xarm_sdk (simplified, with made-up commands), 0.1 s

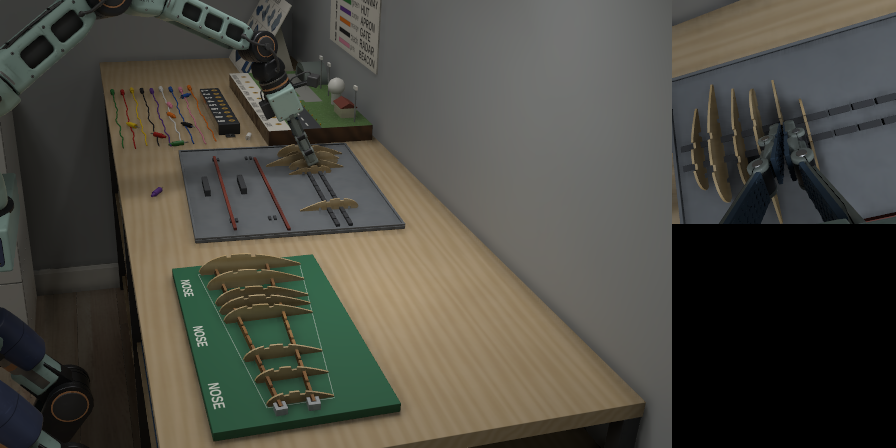R 718 261 889, 43 -1 -91, -5 -100 -1, 2. Base. Camera 250 -1455 1537, 27 87 -42, 96 -28 3
arm.set_servo_cartesian([718.4, 260.5, 889.2, -179.1, -25.2, -3.2])
arm.set_gripper_position(13)
base.move(0.0, 0.0, 0.0)

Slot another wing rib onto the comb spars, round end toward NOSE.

arm.set_servo_cartesian([718.4, 260.5, 893.1, -179.1, -25.1, -3.2])
arm.set_gripper_position(0)
